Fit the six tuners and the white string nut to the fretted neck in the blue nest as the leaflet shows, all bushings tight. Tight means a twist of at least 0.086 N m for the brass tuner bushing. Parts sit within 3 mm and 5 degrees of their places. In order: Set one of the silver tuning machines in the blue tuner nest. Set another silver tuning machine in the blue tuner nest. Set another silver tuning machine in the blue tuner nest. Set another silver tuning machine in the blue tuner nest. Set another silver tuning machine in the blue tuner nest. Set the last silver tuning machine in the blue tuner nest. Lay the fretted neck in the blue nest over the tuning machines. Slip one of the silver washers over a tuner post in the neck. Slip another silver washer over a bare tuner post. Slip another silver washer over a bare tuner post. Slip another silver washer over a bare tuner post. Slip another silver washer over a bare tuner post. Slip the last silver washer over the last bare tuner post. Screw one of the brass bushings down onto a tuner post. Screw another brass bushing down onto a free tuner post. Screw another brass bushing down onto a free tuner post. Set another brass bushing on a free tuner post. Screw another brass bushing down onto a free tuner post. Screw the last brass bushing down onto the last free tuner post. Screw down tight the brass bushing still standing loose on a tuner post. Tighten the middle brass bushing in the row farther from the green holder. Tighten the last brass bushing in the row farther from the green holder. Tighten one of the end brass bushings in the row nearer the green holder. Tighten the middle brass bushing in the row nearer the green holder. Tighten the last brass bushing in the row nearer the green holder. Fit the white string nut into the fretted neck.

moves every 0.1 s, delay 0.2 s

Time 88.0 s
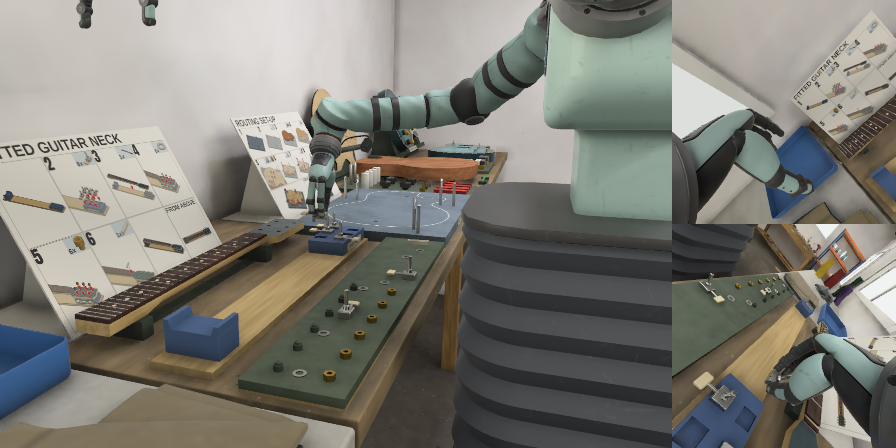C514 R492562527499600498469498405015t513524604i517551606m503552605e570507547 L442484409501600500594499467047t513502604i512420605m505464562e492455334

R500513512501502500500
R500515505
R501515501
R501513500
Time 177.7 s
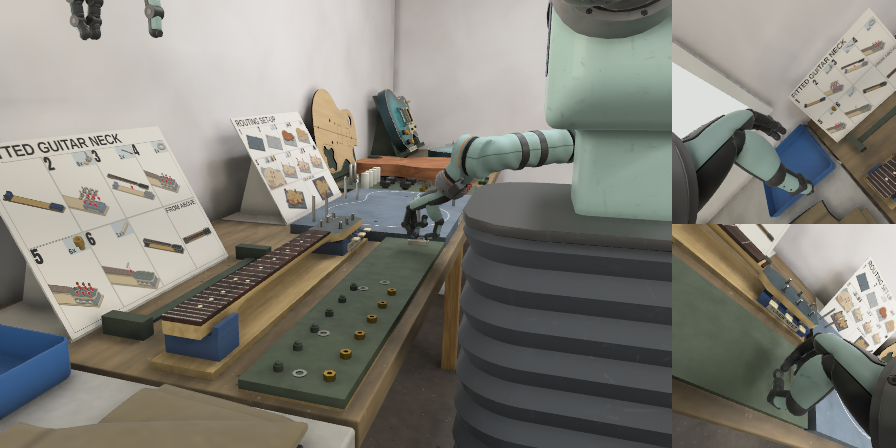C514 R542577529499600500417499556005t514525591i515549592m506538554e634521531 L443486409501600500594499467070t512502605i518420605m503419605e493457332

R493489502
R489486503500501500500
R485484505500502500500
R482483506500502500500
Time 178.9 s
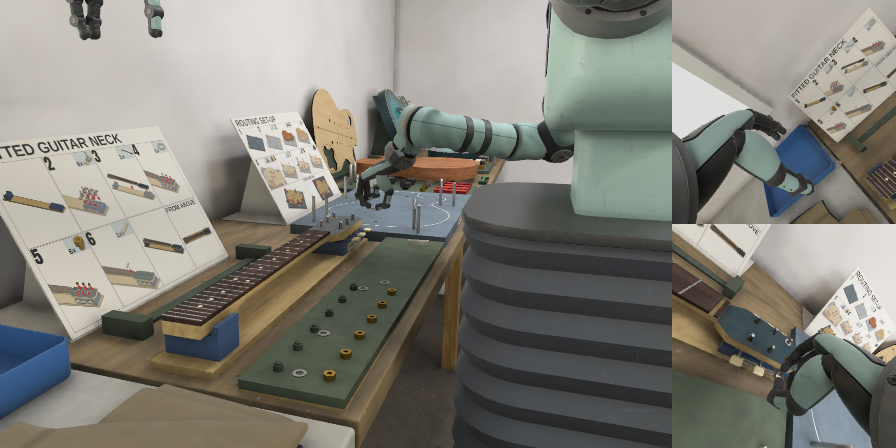C514 R515563538498600500423499564005t515525591i515549592m506538554e607527536 L443486409501600500594499467070t512502605i518420605m503419605e493457332

R474499510500503501500
R475500509500503501500
R477500508501503501500
R480501506
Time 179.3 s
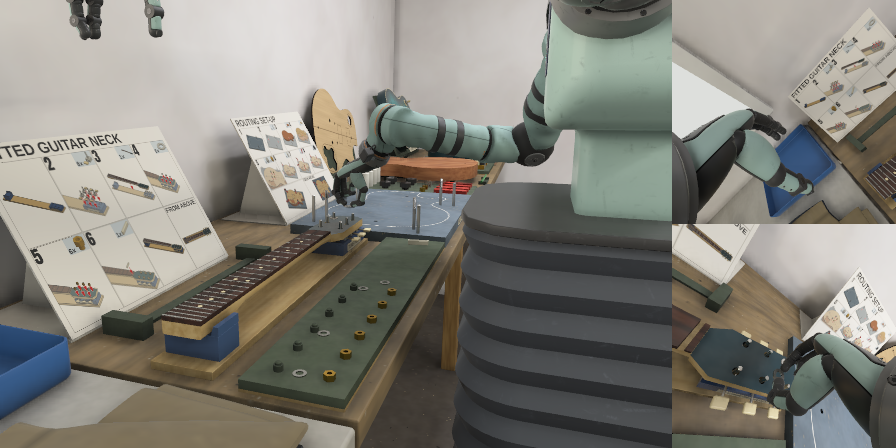C514 R503564542498600500426498567005t515525591i515549592m506538554e595528536 L443486408501600500594499467070t512502605i518420605m503419605e493457332

R484502505500502501500
R490504504
R495505502
R498504501
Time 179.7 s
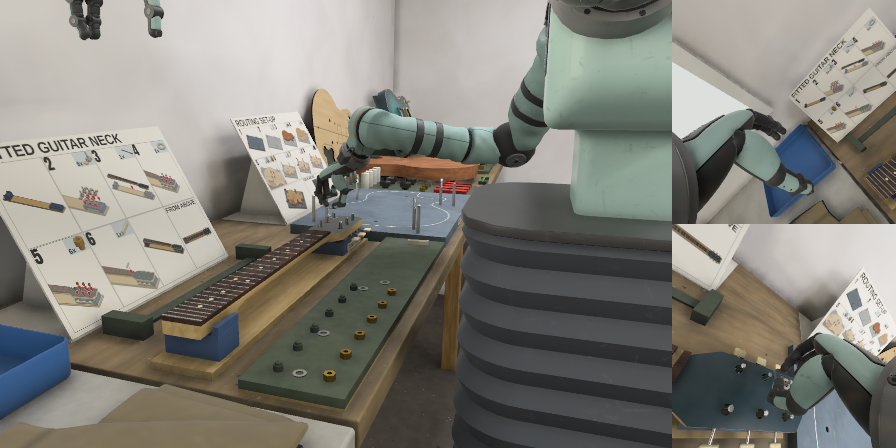C514 R495565545497600500428498569005t515525591i515549592m506538554e588529535 L443486408501600500594499467070t512502605i518420605m503419605e493457332

R500503501
R501503500
hold
hold
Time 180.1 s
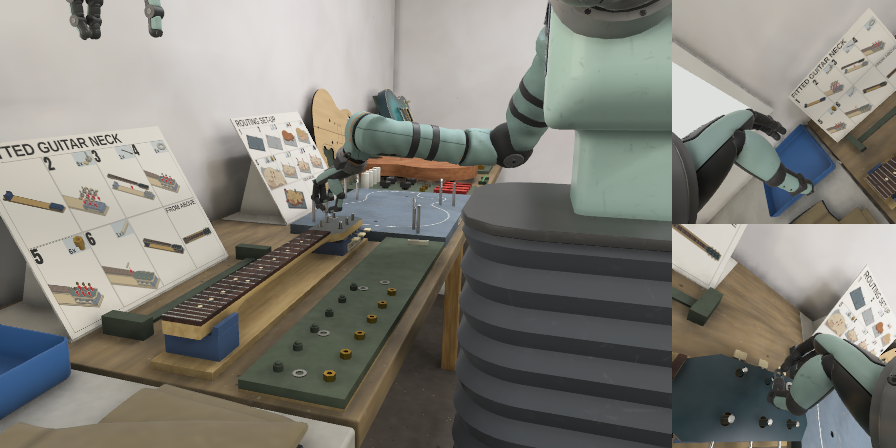C514 R494568545497600500428497569005t515525591i515549592m506538554e587529534 L443486408501600500594499467070t512502605i518420605m503419605e493457332

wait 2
R501499499
R502500499
R502500499
R501501499
R501502499
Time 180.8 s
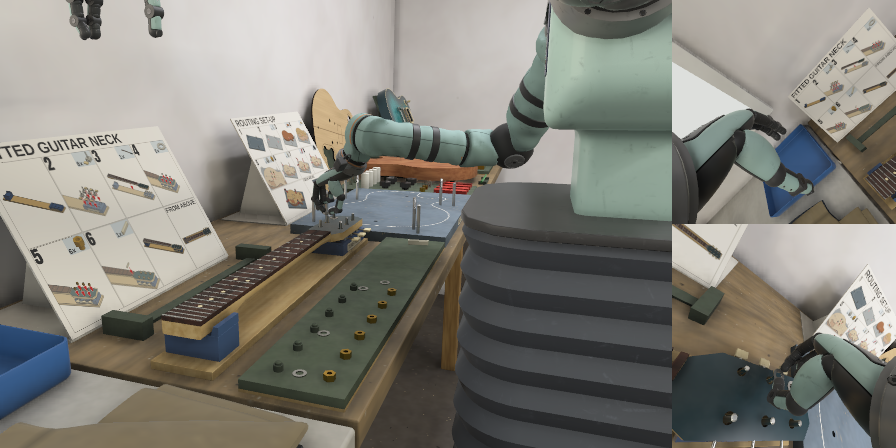C514 R495568545497600500428497569005t515525591i515549592m506538554e588529534 L443486408501600500594499467070t512502605i518420605m503419605e493457332

R501502499
R501503499e499498501
R501504499
R501503500
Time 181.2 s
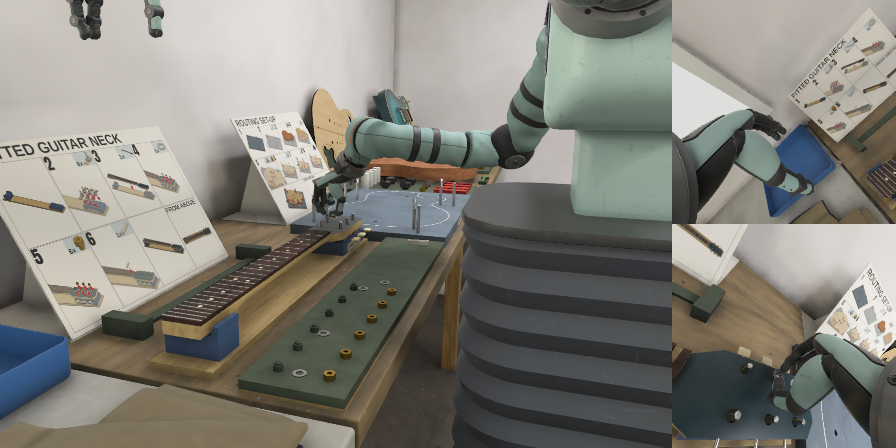C514 R495570544497600500428498569005t515525591i515549592m506538554e588529534 L443486408501600500594499467070t512502605i518420605m503419605e493457332

R502504500
R501503500
R501502500
hold
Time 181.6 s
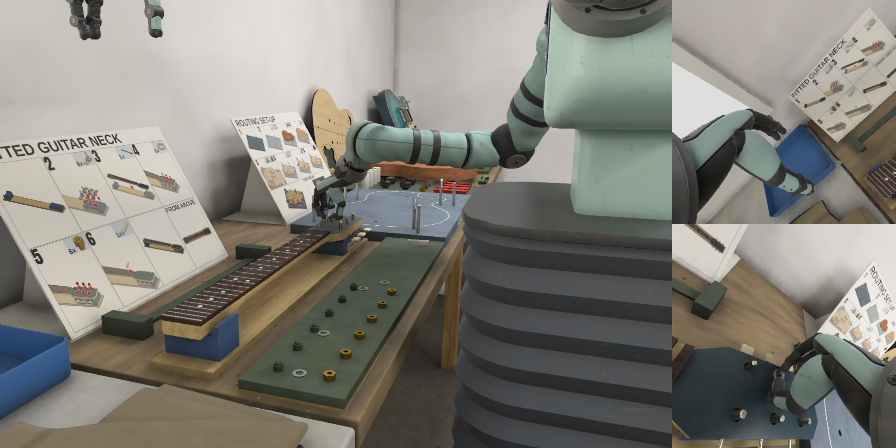C514 R495572544497600500428498569005t515525591i515549592m506538554e588529534 L443486408501600500594499467070t512502605i518420605m503419605e493457332

R501499499
hold
hold
hold
hold
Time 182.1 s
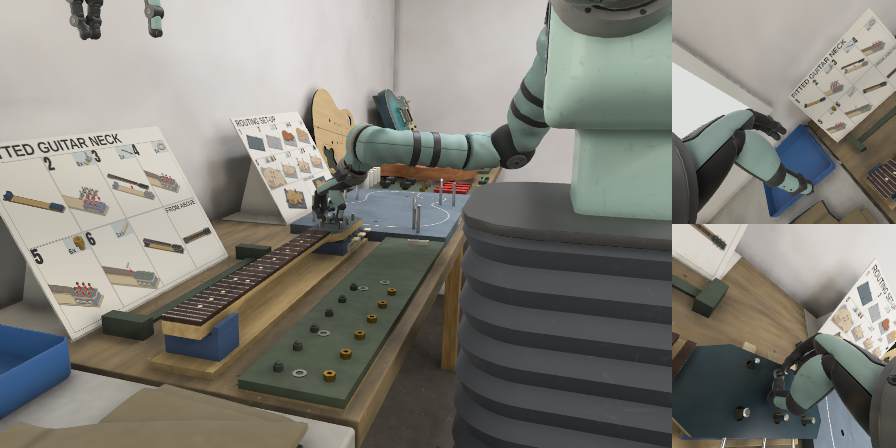C514 R495573544497600500428497569005t515525591i515549592m506538554e588529534 L443486408501600500594499467070t512502605i518420605m503419605e493457332

hold
R500498501
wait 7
R501499500
hold
hold
hold
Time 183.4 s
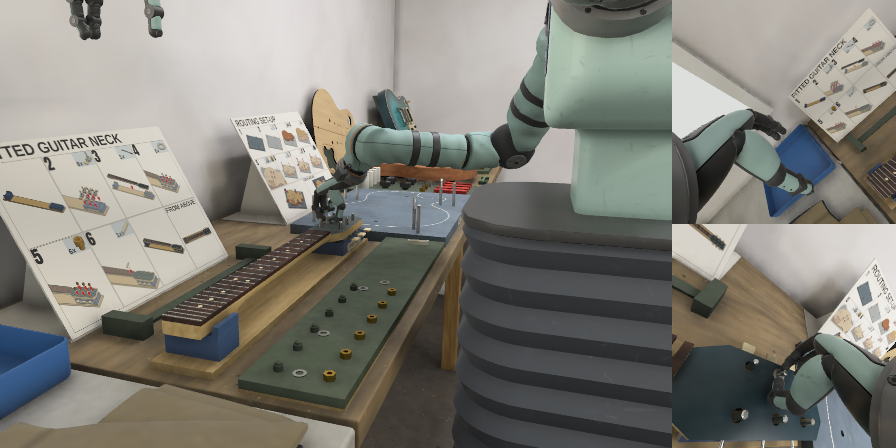C514 R495573545497600500428497569005t515525591i515549592m506538554e588529534 L443486408501600500594499467070t512502605i518420605m503419605e493457332

Rt500503499
Rt500501500i500499500
Rt500499500i500501500
Rt500498500i500502500
Rt500497500i500503500
Rt500495500i499507500m500499503
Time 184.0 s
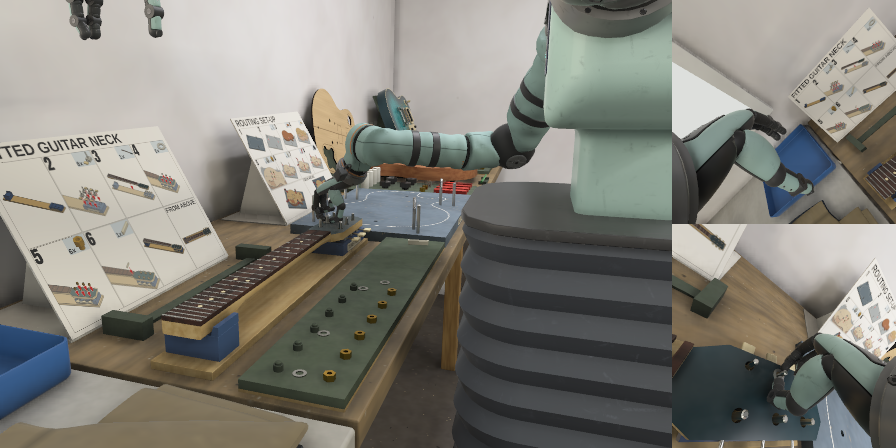C514 R495573545497600500428497569006t514525591i515550592m506538554e588529534 L443486408501600500594499467070t512502605i518420605m503419605e493457332

Rt500498500m500500505
hold
Rm500500505
hold
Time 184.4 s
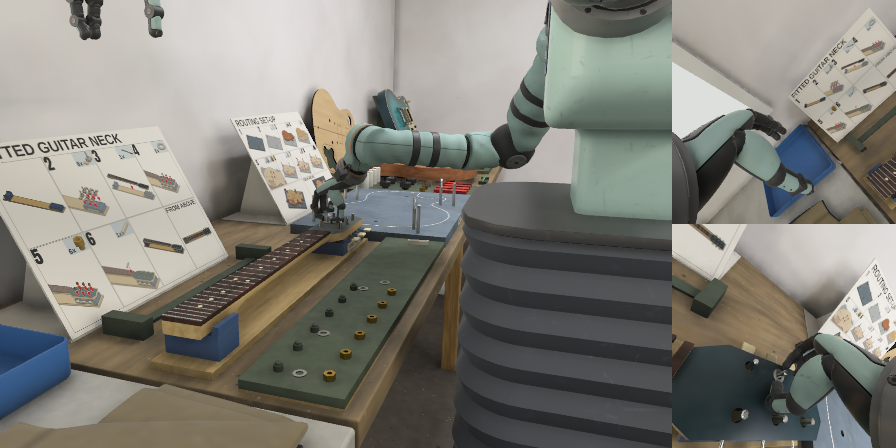C514 R495573545497600500428497569013t514521591i514556592m506537558e588529534 L443486408501600500594499467070t512502605i518420605m503419605e493457332

hold
R501497500m499500501
R501495500
R501493500500499500500m500500501
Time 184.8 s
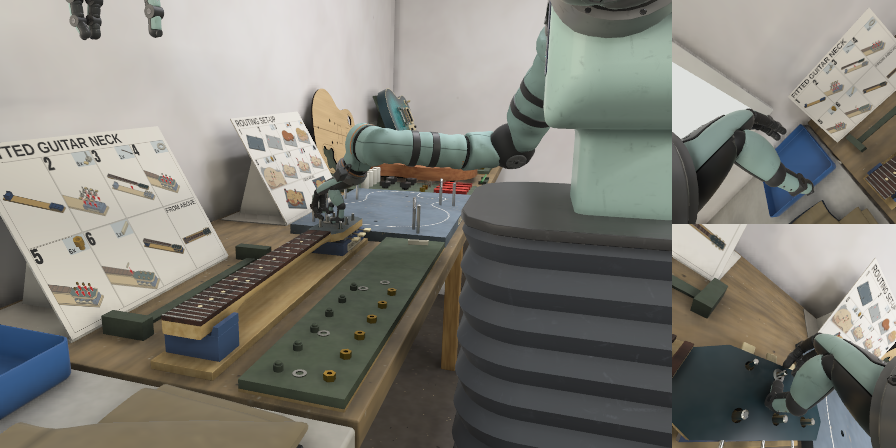C514 R495572545497600500428497569013t514522591i514557592m506537562e588529534 L443486408501600500594499467070t512502605i518420605m503419605e493457332

R501491499500498500500i500501500
R502489498500496500500
R503488496500494500500t500499500i500501500
R505489489500493500500
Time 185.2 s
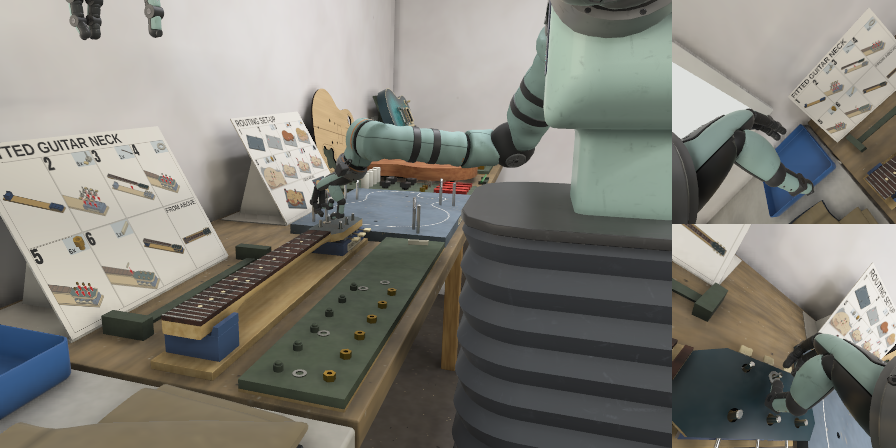C514 R495569544497600500426497567013t514522591i514557592m505537562e588528535 L443486408501600500594499467070t512502605i518420605m503419605e493457332

R507491483500494500500i500501500
R510494476500496499500
R513497470500498499500t500499500
R514497466
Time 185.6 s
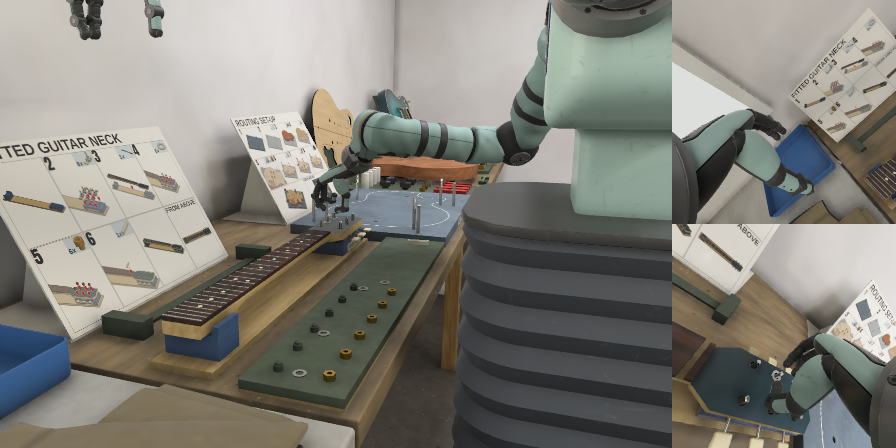C514 R498566537497600500420498560014t514521591i514558592m506537562e591529535 L443486409501600500594499467070t512502605i518420605m503419605e493457332

R514498464i500501500
R514499464e504512486
R515500464e504511485
R515501465500499499500
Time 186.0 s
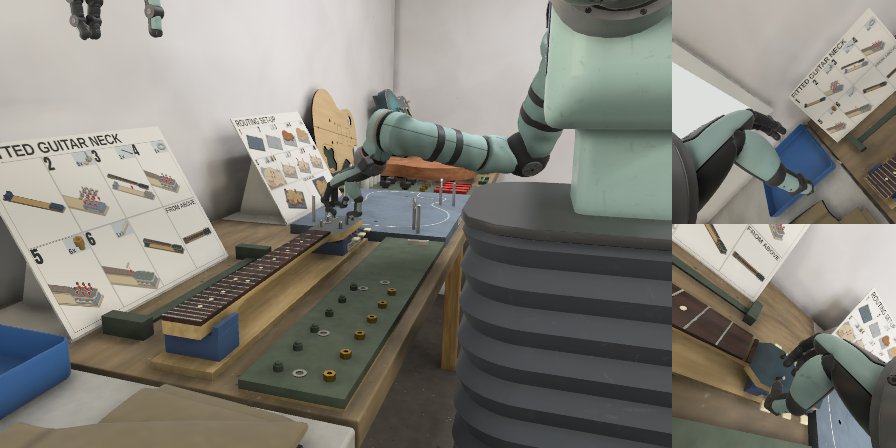C514 R504565522497600500420498560015t514520591i514559592m506537562e594534529 L443486408501600500594499467070t512502605i518420605m503419605e493457332

R515503465500498499500
R515505464499497499500
R515506465499496499500
R515506465500495500500e506507487
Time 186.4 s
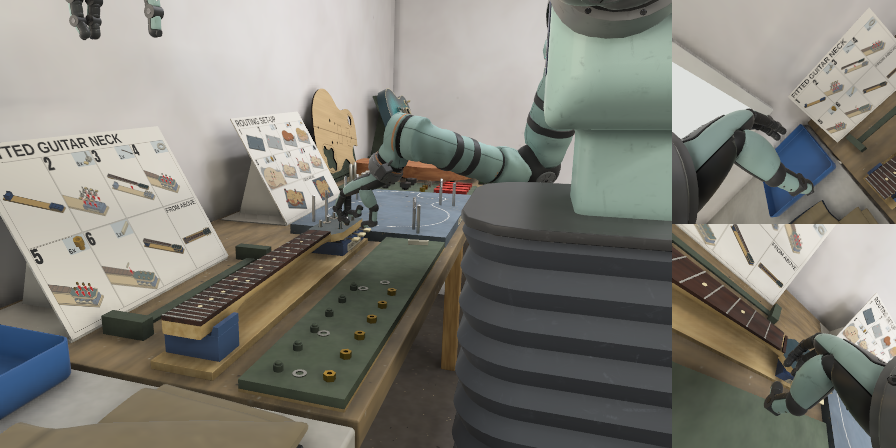C514 R510567506498600500418498557016t514520591i514559592m506537562e598539520 L443486408501600500594499467070t512502605i518420605m503419605e493457332

R514506465500496500500e505506487
R514507467499496499500
R513507469499496499500
R511509474500497500500
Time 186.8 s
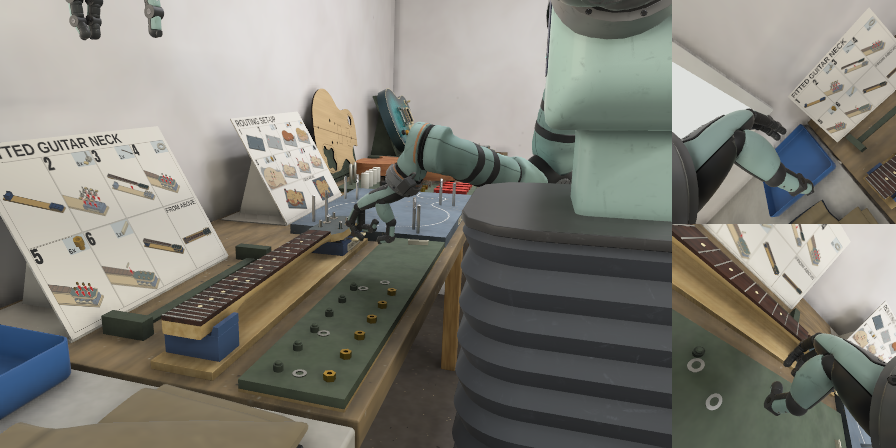C514 R517571488499600500414499551016t514520591i514559592m506537562e601542514 L443486408501600500594499467070t512502605i518420605m503419605e493457332

R509511479500497500500
R506512487
R503514494
R502513498e499498505
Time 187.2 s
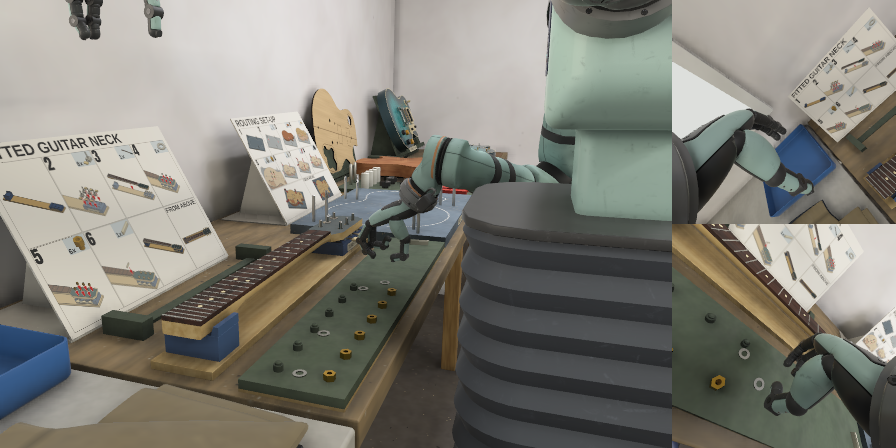C514 R520576481499600500412499548016t514520591i514559592m506537562e602544510 L443486408501600500594499467070t512502605i518420605m503419605e493457332

R502511500
R501507501
R501503501
R501501500
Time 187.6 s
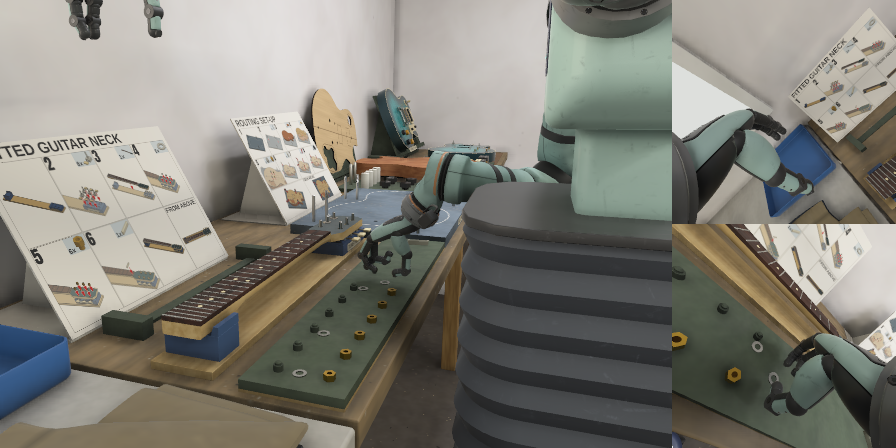C514 R520581480499600500412499548016t514520591i514559592m506537562e602543512 L443487408501600500594499467070t512502605i518420605m503419605e493457332

hold
hold
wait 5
R501500501
hold
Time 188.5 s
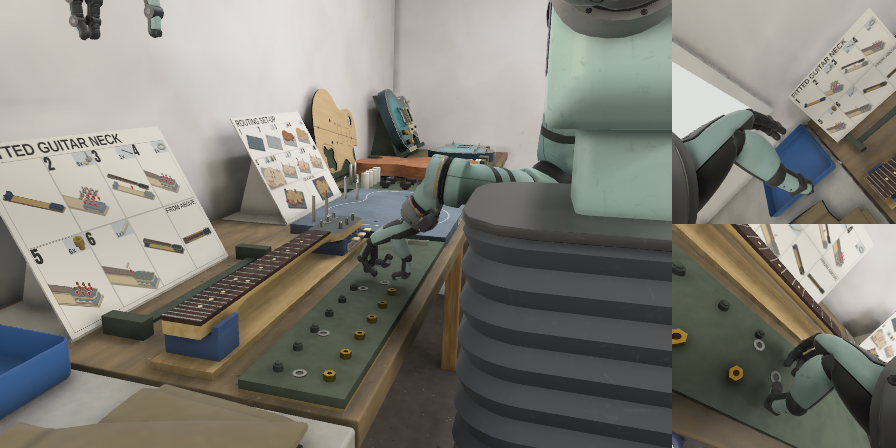C514 R520582480499600500412499548016t514520591i514559592m506537562e602543512 L443486408501600500594499467070t512502605i518420605m503419605e493457332

R501501501
R501502501
R501503501
R501503500
